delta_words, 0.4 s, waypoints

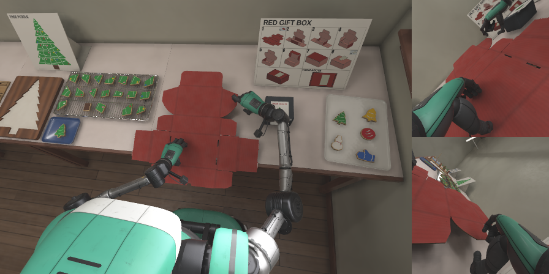R 43 900 515, -35 83 42, -67 -54 51, 29, tips 16 16 107, 16 77 108, 6 44 74, -10 40 67, -21 39 60. L -225 942 307, 3 97 23, -33 23 -91, 69, tips 15 -5 125, 21 -89 125, 4 -89 125, -12 -90 122, -27 -90 109. Base. Camera 1764, -11 92 38, 99 12 0

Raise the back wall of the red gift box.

R left 15 down 6 away 25 tipaway 9 ccw 8 tipleft 3t500500500i499500500m500500500r500501500l501499500 L down 2 near 1 tipaway 0 open 2t501503499m500500500r500500500l499498499 B500500499
